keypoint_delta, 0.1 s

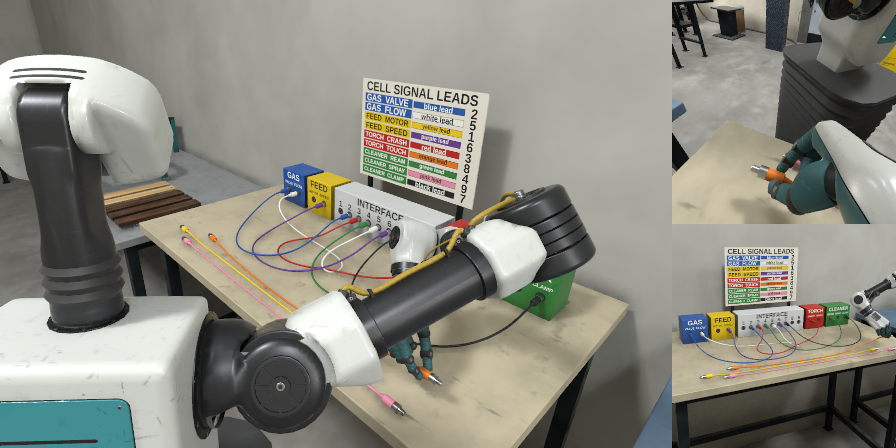R 150 527 570, 36 87 -34, -69 0 -72, 2, tips 17 35 125, 16 60 126, 7 45 62, -10 43 56, -22 42 51. Base. Camera 587, 0 42 91, 100 -1 0

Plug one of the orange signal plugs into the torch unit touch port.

R496488493514500525529500526t500513496i502487496m500500500r500500500l500500500 B500500500
